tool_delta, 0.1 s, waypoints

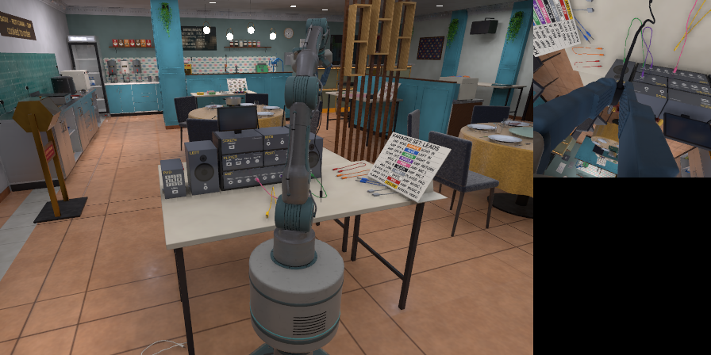R 227 130 1488, 13 89 43, -98 17 -7, 10. Base. Camera 1511, 0 36 93, 100 1 0

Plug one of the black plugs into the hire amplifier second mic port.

R500500501500500500490 B500501500
